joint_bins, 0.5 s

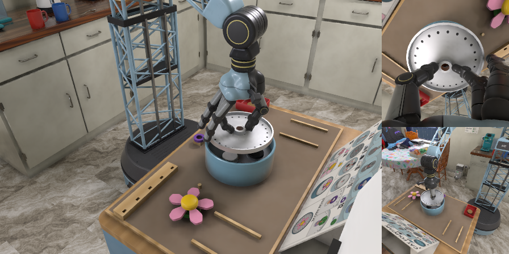R joints 56 81 52 78 111 -56 -42, 756 -351 155, 0 0 -100, -58 -81 0, 30, tips 0 -28 176, 30 100 174, 0 25 178, -30 104 173. Torso joints 783. Camera 1179 -950 666, -59 57 -58, 71 70 -4

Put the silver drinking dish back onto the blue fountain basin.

127 128 128 127 128 128 128 25 128 128 128 128 128 128 128 128 128 128 128 128 128
